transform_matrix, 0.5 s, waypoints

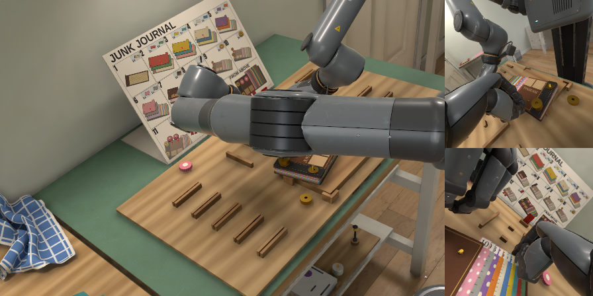R 531 -54 835, 7 -1 -100, 99 -14 7, 0, tips 24 44 81, 23 47 124, 6 43 75, -13 40 67. L 515 91 886, -26 3 -97, 49 86 -10, 0, tips 17 -42 122, 24 -53 124, 6 -51 123, -13 -40 63. Base. Camera 58 866 1581, 49 -63 -61, -84 -52 -14
right matrix: 0.137 0.988 0.069 0.531 0.991 -0.137 -0.014 -0.054 -0.004 0.070 -0.998 0.835; gripper: 0.000; thumb: 0.024 0.044 0.081; index: 0.023 0.047 0.124; middle: 0.006 0.043 0.075; ring: -0.013 0.040 0.067
left matrix: -0.832 0.493 -0.256 0.515 0.503 0.864 0.029 0.091 0.235 -0.104 -0.966 0.886; gripper: 0.000; thumb: 0.017 -0.042 0.122; index: 0.024 -0.053 0.124; middle: 0.006 -0.051 0.123; ring: -0.013 -0.040 0.063
base: 0.000 0.000 0.000

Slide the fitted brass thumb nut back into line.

right matrix: 0.149 0.986 0.070 0.526 0.989 -0.149 -0.016 -0.057 -0.005 0.072 -0.997 0.845; thumb: 0.024 0.044 0.080; index: 0.024 0.046 0.123; ring: -0.013 0.040 0.068
left matrix: -0.960 0.218 -0.177 0.520 0.228 0.973 -0.038 0.103 0.164 -0.077 -0.983 0.886; gripper: 0.010; thumb: 0.017 -0.035 0.124; index: 0.024 -0.059 0.125; middle: 0.006 -0.059 0.124; ring: -0.013 -0.040 0.066
